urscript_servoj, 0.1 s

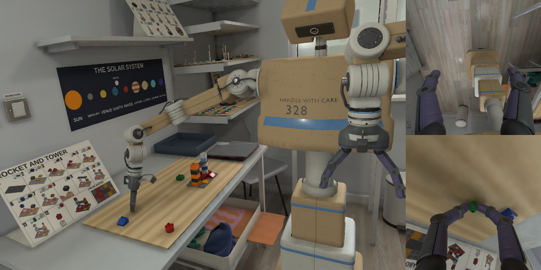R joints 21 69 -24 58 -65 -21 24, 306 -678 29, 12 -17 -98, 81 59 0, 12, tips 0 -15 146, 0 14 147. L joints 115 10 -101 91 -83 23 -100, 391 120 280, 0 0 -100, 0 -100 0, 126, tips 0 75 146, 0 -74 147. Torso joints 545. Base. Camera 1032 101 591, -84 -48 -27, -47 88 -10
servoj([0.3621, 1.2046, -0.4259, 1.0137, -1.1369, -0.3604, 0.4261]) # right
rq_move(230) # right
set_thumb([0.000, -0.015, 0.146]) # right
set_index([0.000, 0.014, 0.147]) # right
servoj([2.0021, 0.1821, -1.7635, 1.5966, -1.4466, 0.4079, -1.7414]) # left
rq_move(0) # left
set_thumb([0.000, 0.075, 0.146]) # left
set_index([0.000, -0.074, 0.147]) # left
set_torso([0.545])
set_base([0.000, 0.000, 0.0000])

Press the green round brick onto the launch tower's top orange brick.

rq_move(255) # right
set_thumb([0.000, -0.009, 0.144]) # right
set_index([0.000, 0.005, 0.144]) # right
